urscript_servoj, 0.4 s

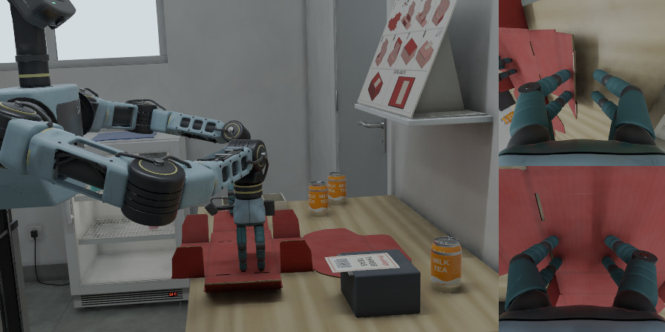R joints 68 24 -77 90 70 -93 -25, 480 -67 17, 0 -1 -100, 3 100 -1, 63, tips 19 -40 131, 19 40 131, -19 40 131, -19 -40 131. L joints 69 67 -80 95 -71 69 109, 469 251 35, -2 -50 -87, 3 87 -50, 30, tips 19 23 131, 19 -23 131, -19 -23 131, -19 23 131. Torso joints 655. Base. Camera 429 -1242 433, 5 98 -18, 100 -6 -5
servoj([1.1899, 0.4245, -1.3482, 1.5652, 1.2177, -1.6284, -0.4445]) # right
rq_move(110) # right
set_thumb([0.019, -0.040, 0.131]) # right
set_index([0.019, 0.040, 0.131]) # right
set_middle([-0.019, 0.040, 0.131]) # right
set_ring([-0.019, -0.040, 0.131]) # right
servoj([1.1958, 1.1714, -1.3968, 1.6667, -1.2318, 1.2104, 1.8959]) # left
rq_move(186) # left
set_thumb([0.019, 0.023, 0.131]) # left
set_index([0.019, -0.023, 0.131]) # left
set_middle([-0.019, -0.023, 0.131]) # left
set_ring([-0.019, 0.023, 0.131]) # left
set_torso([0.655])
set_base([0.000, 0.000, 0.0000])

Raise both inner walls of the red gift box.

servoj([1.1888, 0.4161, -1.3575, 1.5536, 1.2107, -1.6316, -0.4430]) # right
rq_move(109) # right
servoj([1.1882, 1.1082, -1.4032, 1.7160, -1.2680, 1.1577, 1.9982]) # left
rq_move(187) # left
set_base([0.000, 0.000, -0.0003])
